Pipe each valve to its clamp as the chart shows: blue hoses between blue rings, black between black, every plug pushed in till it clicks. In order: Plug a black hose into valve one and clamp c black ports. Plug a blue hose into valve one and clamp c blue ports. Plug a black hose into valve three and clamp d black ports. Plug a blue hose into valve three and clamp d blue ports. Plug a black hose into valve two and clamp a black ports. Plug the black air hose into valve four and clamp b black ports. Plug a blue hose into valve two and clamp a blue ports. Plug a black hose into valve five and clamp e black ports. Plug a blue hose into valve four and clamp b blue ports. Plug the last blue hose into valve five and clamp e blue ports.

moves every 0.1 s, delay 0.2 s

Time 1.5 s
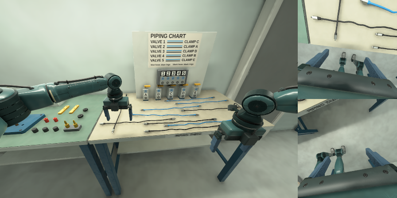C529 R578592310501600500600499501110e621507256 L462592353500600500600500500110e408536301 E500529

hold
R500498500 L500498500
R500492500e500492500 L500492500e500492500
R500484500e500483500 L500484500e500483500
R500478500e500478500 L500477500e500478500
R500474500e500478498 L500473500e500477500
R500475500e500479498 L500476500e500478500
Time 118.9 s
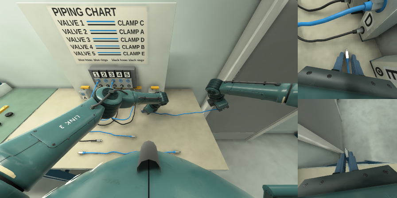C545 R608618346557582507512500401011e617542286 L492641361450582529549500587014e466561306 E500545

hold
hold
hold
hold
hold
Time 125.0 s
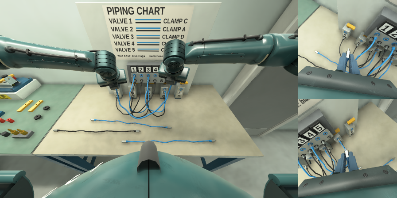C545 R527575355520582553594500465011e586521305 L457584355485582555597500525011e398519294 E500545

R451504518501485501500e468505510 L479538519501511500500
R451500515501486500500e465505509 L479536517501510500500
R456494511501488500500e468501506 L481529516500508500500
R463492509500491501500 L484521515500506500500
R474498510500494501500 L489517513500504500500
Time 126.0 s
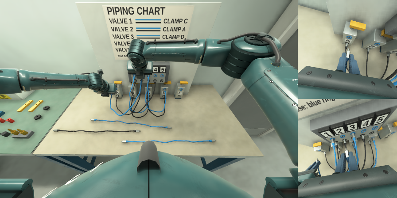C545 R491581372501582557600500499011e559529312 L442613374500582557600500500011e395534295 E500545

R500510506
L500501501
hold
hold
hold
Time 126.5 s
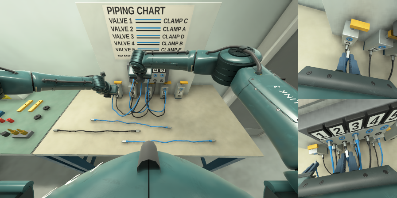C545 R490588377501582558600500499011e557533312 L442617377500582557600500500011e397536297 E500545

R499500506500499500500 L499501505500501500500
R497500513 L498502511
R496501516e487501500 L498503514
R496501516 L498502514
R498500513 L498501512
R499500510500499501500 L500500510
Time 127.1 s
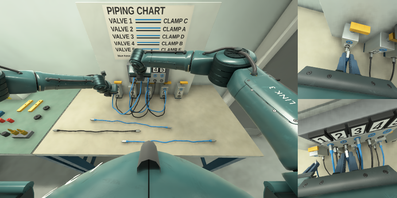C545 R489589382500582557600500500011e553534312 L441618382501582557600500499011e399537298 E500545

R500500510 L501500509
R500500509 L500500509
R500501509 L500501508
R501501512 L500501510
R501501514 L500501512
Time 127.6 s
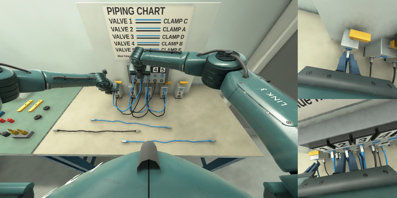C545 R489589387499582557600500501011e549536312 L441618387501582557600500499011e402539301 E500545

R501501516 L500501514
hold
L500501510
hold
hold
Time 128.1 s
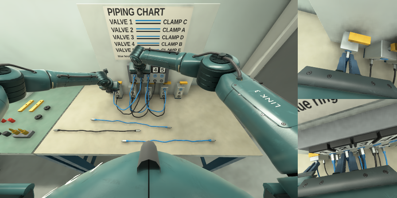C545 R489589390500583556600500501011e547537313 L441618390500583556600500499011e404540303 E500545

hold
R500501507 L500501505
R500501502 L500501501
R501501500 L500501499
R501501499 L500501499
L500501499e501496500
hold
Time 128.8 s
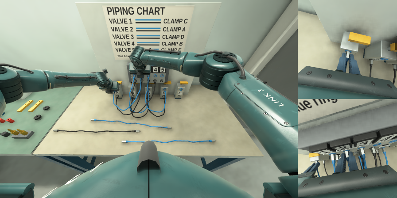C545 R489589388499582557600500501011e550536312 L441618388501582558600500499011e403539301 E500545

hold
hold
R501501499500500499515 L500501498499500500514
R501501499499500499514
hold
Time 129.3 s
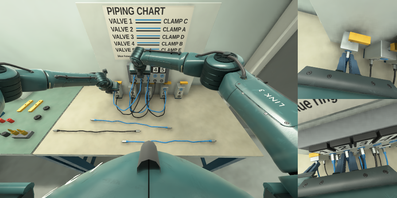C545 R489589388499582558600500501013e550536312 L441618388501582558600500499011e403538301 E500545

hold
hold
hold
hold
R499494496500501500500 L500489495
R499487492 L499477488500498500500
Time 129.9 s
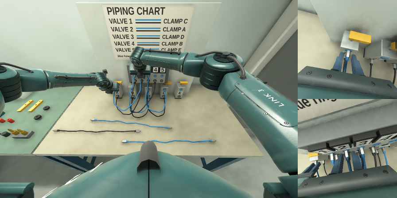C545 R489589388500582557600500501025e549536312 L441618387501582557600500499025e403538301 E500545

R500481485500504500500 L495469479501495500500
R500480478500506500504e506482499 L491469473500492500500
R499483470500509500500e506481498 L481477470500488500500
R499489463500511500500e505484498 L471490468500484500500
R499496457500513500500e503487498 L464502466500482500500
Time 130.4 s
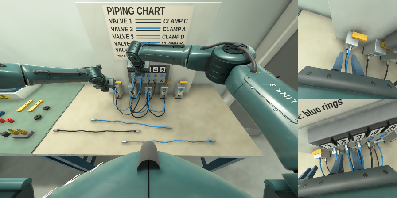C545 R489580378505582557600500492029e552528311 L436604376494582557599500511025e393530293 E500545

R499501454499514499500 L460509467499481500500
R501507454499515499500 L458512468499481500500
R502511455499515500503 L457513469500481500500e478513474
R505516457499515500500 L457512469500481500500
R506519459499516499504 L458510470500481500503
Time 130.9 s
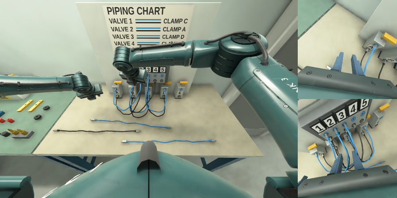C545 R489581355519582555594501467030e552525311 L415608359475582552590499544025e381533280 E500545

R506523462499517499500e488510501 L458509471500481501500
R505526464499517499500e487510500 L458509471499481501500
R503529468499516500500 L458509471499481500496
R500532471499516500503 L458509469500481500500
R496533474499515499500 L457508468500481500500
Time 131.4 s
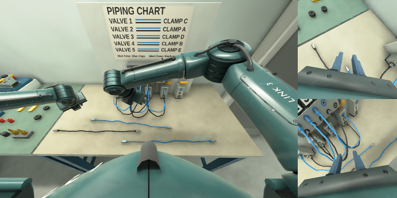C545 R492594335534582546580500441034e547531311 L392613343459582540569500572024e373537267 E500545

R492535477500514499500 L457510468500482500500
R488538481500514500500 L457512468500481500500
R486540484500514500500 L459513468500481500500
R487540489500512500500 L465516474500483500500
R489539492500510500500e480524489 L472520480500486500500
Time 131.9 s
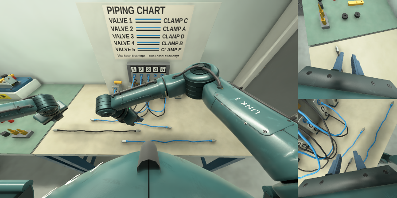C545 R487613323545582535561500421037e534546308 L369619326448582523540499592024e368540252 E500545

R493533497500507500500 L484522490499490500500
R497524501500504500500 L493519498
R499513502 L499512501500498501500
hold
L501500500500500500500
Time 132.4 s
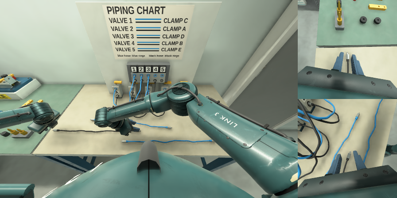C545 R484628322550582530552500414037e527556304 L361628320444582514525500597024e368542254 E500545

hold
R500502500 L500501501500500500506
R501511501500503500500 L499511503500499500500
R501520503500506500500 L499521506500497500504
R500523503499506500500 L500525506
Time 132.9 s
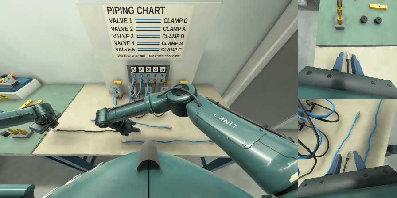C545 R484630322550582529550500414037e526557304 L361630321444582514524500597024e369543256 E500545

R500520502500504500500 L500522504500498500500
R500517500 L500519501
R500515500e500514494 L500515501
R500509500e502510496 L500509501
Re502505498
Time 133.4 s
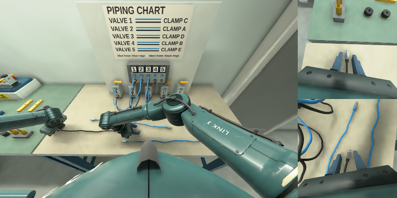C545 R484640323551582526545500411037e524565300 L361641323443582512521500598028e372546264 E500545

R501503500499500500463 L500503500500500499472
hold
R501503500
hold
hold
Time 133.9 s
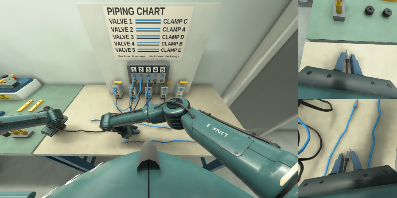C545 R483641323551582526545500411017e524567299 L361642323444582512520500598014e372546264 E500545

hold
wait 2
R501493501 L500493500
R500482501 L501482500500501500500
R499469501500499500500 L503468501500502500500
R500463500500498500500e507477511 L505461501500503500500
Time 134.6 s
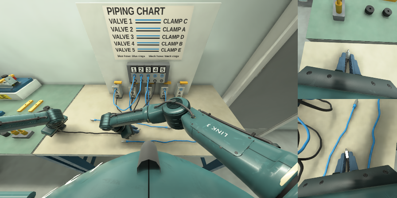C545 R484639323551582526545500411011e525565300 L362640323444582512521500598013e371545262 E500545

R502463501500497500500 L509461502500504500500
R505467502500496500500 L511465503499504501500
R506475502500496500500 L512473504500504501500
R506483501500497499500 L510482503500504500500
R503492500 L505492502
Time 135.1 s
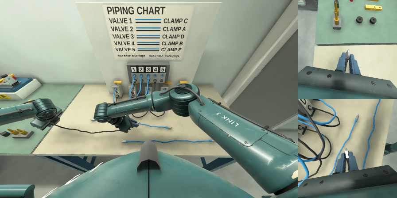C545 R485621323549582528550500413011e531554306 L366621324445582516527500596013e368541254 E500545

L501498501
hold
hold
R505493501500498501500 L509492503500503500500
R511485503500495501500 L519483507500506500500
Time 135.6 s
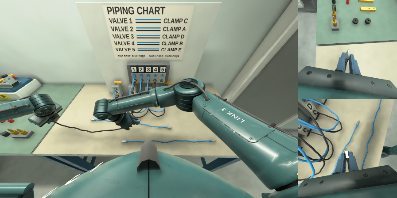C545 R486618323550582529551500414011e532553306 L368617325445582517530500595013e368541253 E500545

R520481505500493500500 L531477511500509500500
R526482507500492500500e530482510 L539477513500511500500
R529484508500491500500e532477509 L543478516500512500500e506491519
R530487508500491500500e532471507 L546480517500513500500
R530490509500490500500e531476504 L548482518500513500500
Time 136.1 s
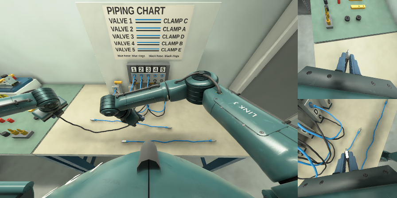C545 R495610326545582535561501421011e545544311 L382608329448582525544500590013e370538258 E500545

R530493510500490500500e532483502 L548484519500513500500
R528496511500490500500 L548485519500513500500
R527498512500490500500 L548486520500512500500
R526499513500490500500 L549487520500512500500e520489533
R525502513500489500500 L549488520500512500500e522490532
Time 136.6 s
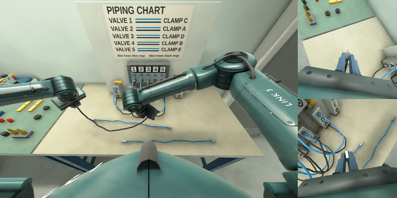C545 R511605331538582543575500433011e563535312 L408598339456582537564500577013e377534274 E500545

R523505514500489500500e532502495 L548488521500512499500e523490529
R522506515500488500500e532505494 L549488521500512499500e527492529
R521507517500488500500 L549488521500512500500e528492528
R520508517501488500500 L549489520500512500500e529493526
R519509518501489500500 L549489521500512500500e530494524
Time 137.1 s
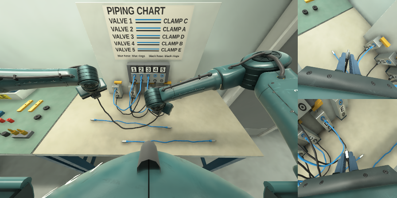C545 R524608339528582550587500451011e580535309 L434592350465582546580500561013e391530291 E500545

R518510518500489500500 L549489520500512500500e533494523
R518511519500489500500 L550490519500511500500
R518511519500489501500 L550491518500511499500
R519512520500489501500 L550492517500511499500
R519511520501490500500 L551492516501511500500e536497515
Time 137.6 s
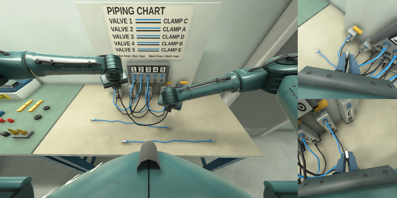C545 R534613349517582555595500470011e592536304 L461586361475582552591501542013e409527303 E500545

R520510520501491500500 L552493513501511500500e538495513
R520510521500492501500 L552493511500510500500
R522510521500493500500e513500492 L553495509500510500500
R523509521501494500500e511500493 L553497507500509500500
R524509523501495500500e509501494 L553499506501509499500
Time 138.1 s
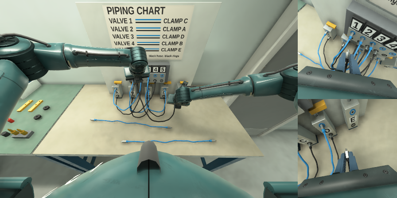C545 R544619360507582557599500487011e600537300 L489582368486582555597501524013e430526310 E500545

R525511523500495500500 L553502506501509499500
R523513524500495500500 L548510508500509500500
R520514524500496500500 L541516511500509500500
R514518522500497500500 L527524516500507500500
R507519519501497500500 L514530519501505500500
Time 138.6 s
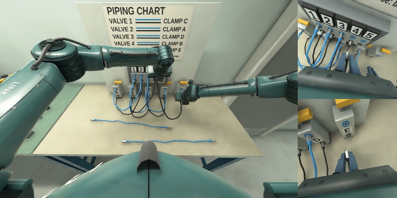C545 R557626372502582557600500497011e603540298 L516585372495582557600501507013e452532312 E500545

R503516514 L505528518501503499500
R501511510 L501521513e508511499
R499506505 L499512507500501500500
hold
hold
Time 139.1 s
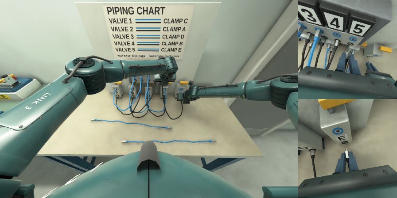C545 R560634380500582557600500500011e598545300 L523598380500582558600500501013e459540311 E500545

hold
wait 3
L499499500
hold
hold
hold
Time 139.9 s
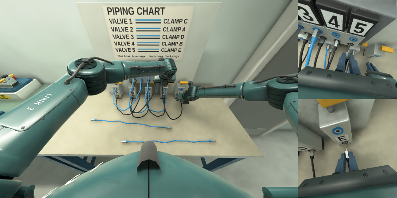C545 R560634380500582558600500500011e598546301 L522598380500582558600500500013e458540311 E500545

R500501504 L503502505
R500502509 L505504509
R499502510 L503504510
R500501509500499500500 L501501509
R500500508 L500499509
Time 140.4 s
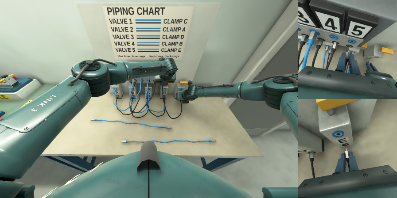C545 R560635383500582558600500500011e596546302 L524599383500582557600500500013e462542310 E500545

R500500508 L500500508
R500500508 L500501508
R500500509 L500502509
R500498511 L500502511
R500498512 L500502513
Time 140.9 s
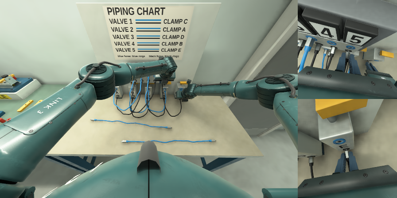C545 R560635387500582557600500501011e594548304 L524599387500582557600500500013e466543310 E500545

R500498512 L500502512
L500502509
hold
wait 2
R500498509
R500498510
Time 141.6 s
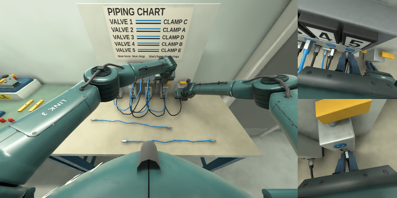C545 R560635389500583556600499501011e592548305 L524599389499583556600501500013e468544309 E500545

R500498511
hold
hold
R500499506 L500502505
R500498502 L500502502
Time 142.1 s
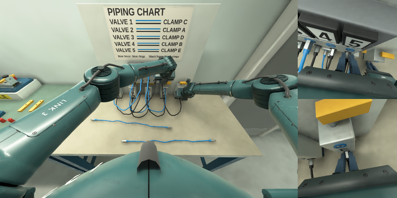C545 R560635389500583556600499501011e592548305 L524599389499583556600501500013e469544309 E500545

R500498500e508502495 L500502500
R500498499e507506496 L500502499
hold
hold
hold
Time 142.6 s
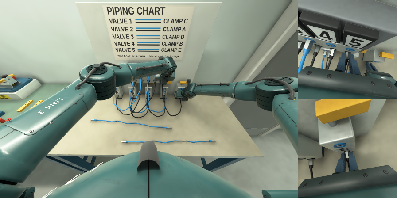C545 R560635388500582557600500501011e594549303 L524599387500582558600500500013e465543309 E500545

R500498499500500500515 L500501499499500500515
R500498499500500500514 L500501499499500500512
hold
hold
hold
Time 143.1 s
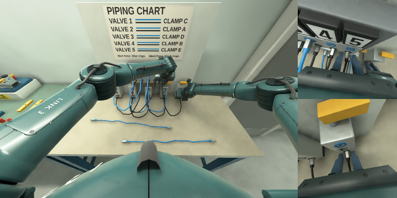C545 R560634388500582557600500501025e595549302 L524599387500582557600500500025e466543309 E500545

L500500500
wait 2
R500489494500501500500 L500494497
R500477487500502500500 L499487493500499500500
R500467480500504500500 L493479488501495500500
R499464474500507500500 L485475484500492500500e479477504
R499469472500510500500 L472474481500488500500
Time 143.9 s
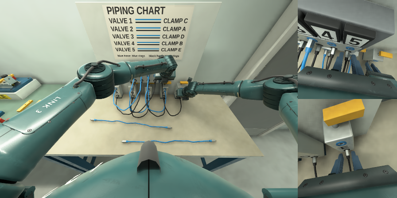C545 R560628384501582557600500499025e600544300 L523596385499582557600500501025e462540310 E500545

R499476471499511500504 L460477479500486500500
R499484472499512500500e509488493 L453480479500485500500
R499488473499512500500e506490495 L450484480499485500500
R498492472499512500500e502495498 L448489480499485500500
R498495472499513500500e502497498 L447494479499485500500
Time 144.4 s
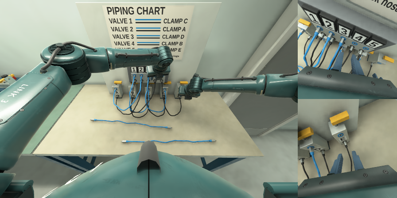C545 R560615369511582556598500480029e607537295 L505584375486581556597500525025e442529312 E500545

R496494473500513499500e497497502 L447498480500484500500
R495494472499514499500e496499503 L447503480500484500500
R493494472499515500504e494497505 L448510480499484500500
R493496471499516500500 L449517481499483501500
R491497472500516499500 L451523482499483501500
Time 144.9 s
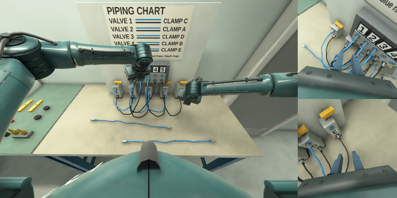C545 R558610354525582552590500456029e606535296 L476582364472582550586499550025e421526308 E500545

R489499473499517499500 L452527482499484500500e473510490
R486500476499517500500 L454528483500484500500
R485502478500517500500 L455528483500484500500
R484504480500517500500 L455529483500485500500
R482508481499516500500e473509514 L455529484500485500500
